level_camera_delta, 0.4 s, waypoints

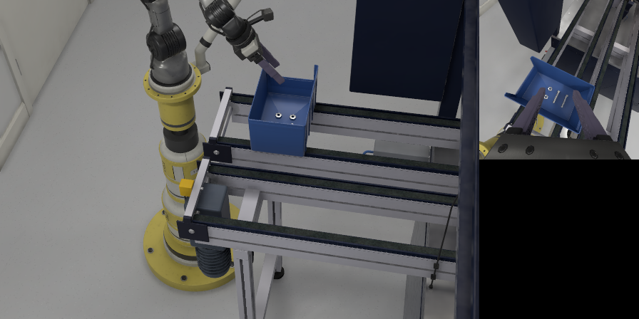R 30 1297 1433, 55 83 4, 16 -5 -99, 56. Camera 2410, -4 75 66, 100 5 0

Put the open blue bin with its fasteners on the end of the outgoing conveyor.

R494531427504532502500
